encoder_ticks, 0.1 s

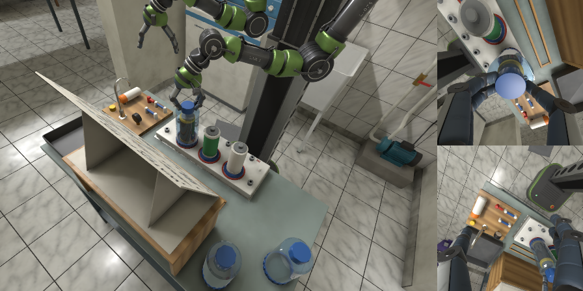R joints 36 -19 134 -11 -77 -165, 319 -420 304, 0 0 -100, -61 79 0, 126, tips 0 -75 145, 12 74 146, -12 74 146. L joints -47 10 92 -10 -63 -165, 442 -143 231, 0 0 -100, 84 -55 0, 40, tips 0 31 145, 12 -27 147, -12 -26 146. Torso joints 841. Base. Camera 907 275 750, -57 -32 -76, -60 79 12
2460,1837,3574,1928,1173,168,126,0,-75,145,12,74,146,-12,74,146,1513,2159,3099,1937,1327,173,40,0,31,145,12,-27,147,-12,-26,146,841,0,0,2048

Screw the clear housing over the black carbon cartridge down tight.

2460,1837,3573,1928,1173,168,126,0,-75,145,12,74,146,-12,74,146,1520,2157,3103,1968,1334,130,25,0,16,141,12,-14,143,-12,-15,143,841,0,0,2048
